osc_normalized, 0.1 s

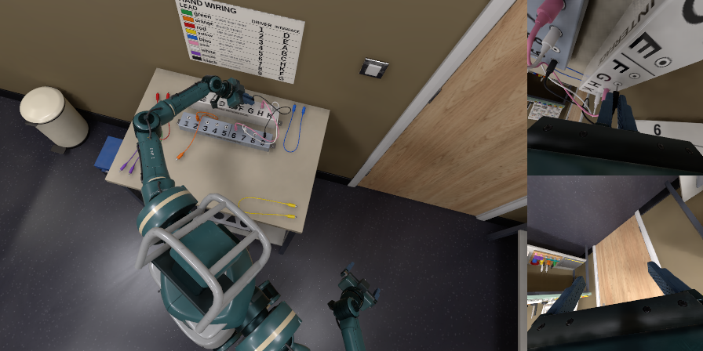R 410 -329 99, 71 0 -71, 0 100 0, 110. L 593 466 112, 60 -38 -71, 53 85 0, 10. Base. Camera 63 -134 1344, 26 24 -93, 74 -68 3

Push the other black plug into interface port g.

[0.000, 0.000, 0.000, 0.000, 0.000, 0.000, -1.00, 0.000, 0.000, -0.008, 0.000, 0.000, 0.000, 1.00, 0.000, 0.000, 0.000]
